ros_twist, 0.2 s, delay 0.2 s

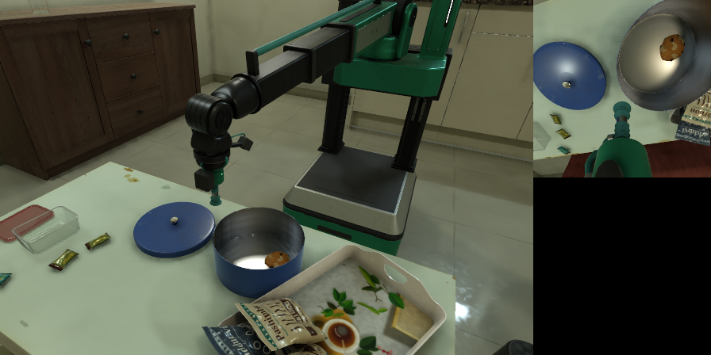R 839 -146 147, 0 0 -100, 0 100 0, 40. Camera 1283 194 548, -76 -38 -52, -46 89 2

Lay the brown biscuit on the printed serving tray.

twist: {linear: {x: -0.020, y: 0.119, z: -0.014}, angular: {x: 0.00, y: 0.00, z: 0.00}}
gripper: {position: 0.040}
